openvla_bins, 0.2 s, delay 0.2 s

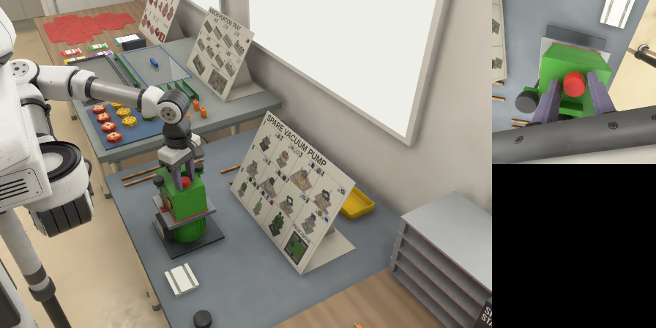R -164 44 1155, 3 80 60, -58 50 -64, 37. Base. Camera 953, -3 -80 -60

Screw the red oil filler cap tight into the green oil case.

128 128 128 128 128 128 0 128 128 128
